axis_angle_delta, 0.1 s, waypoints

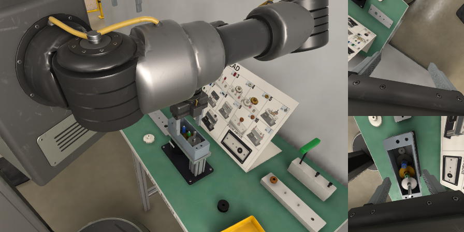R 391 -206 999, 0 0 -100, 91 -41 0, 74. L 582 188 1257, 0 0 -100, 0 100 0, 110. Base. Camera -92 -473 1554, 61 41 -68, 55 -83 0

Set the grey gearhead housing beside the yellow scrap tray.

right position: 0.0 0.0 -0.6; rotation: 0.46 -0.32 0.83 0.6; gripper: 7.0
left position: 0.0 0.1 0.0
base: 0.0 0.0 0.0
